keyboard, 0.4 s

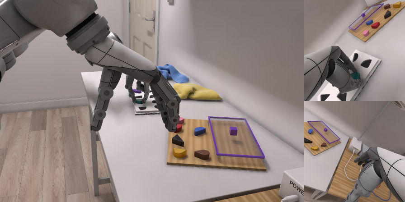R -27 213 446, 0 100 0, 99 0 14, 104, tips 9 -10 133, 25 112 135, 7 113 135, -11 113 131. L -39 405 1040, 4 100 -1, -97 4 24, 10, tips 16 -32 134, 17 -68 135, 7 -48 67, -11 -47 60. Base. Camera 1235, 1 37 93, 100 -2 0

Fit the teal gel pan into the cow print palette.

L> d1 f2 w1 thumb -2 20 6 index -2 -20 6
